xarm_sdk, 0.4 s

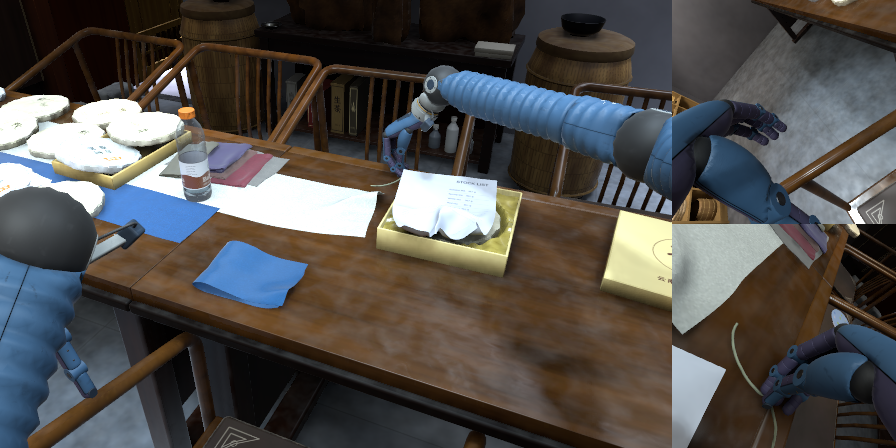R 633 -1006 15, -12 1 -99, 99 -9 -12, 0, tips 15 38 143, 23 45 142, 6 44 143, -10 42 138. L 776 -96 181, 0 0 -100, -100 0 0, 116, tips 15 27 139, 23 -111 142, 6 -111 142, -11 -111 137. Camera 312 160 652, 33 -77 -55, -92 -39 0
right.set_servo_cartesian([633.2, -1006.1, 14.9, -173.3, 0.1, 85.0])
right.set_gripper_position(0)
right.move_thumb(14.5, 38.1, 143.0)
right.move_index(23.4, 45.3, 142.0)
right.move_middle(6.0, 44.3, 142.6)
right.move_ring(-10.3, 41.5, 137.9)
left.set_servo_cartesian([776.3, -96.1, 181.0, 179.9, 0.1, -90.0])
left.set_gripper_position(850)
left.move_thumb(15.1, 26.8, 138.8)
left.move_index(23.1, -110.9, 142.2)
left.move_middle(6.0, -110.8, 142.1)
left.move_ring(-10.5, -111.5, 137.5)

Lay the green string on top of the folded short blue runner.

right.set_servo_cartesian([629.4, -1016.1, 14.5, -173.2, 0.1, 84.0])
right.move_thumb(15.0, 42.6, 142.2)
right.move_index(22.5, 42.1, 141.0)
right.move_middle(5.9, 42.4, 141.4)
right.move_ring(-10.3, 42.2, 137.9)
left.set_servo_cartesian([776.3, -96.0, 181.2, 179.9, 0.1, -90.0])
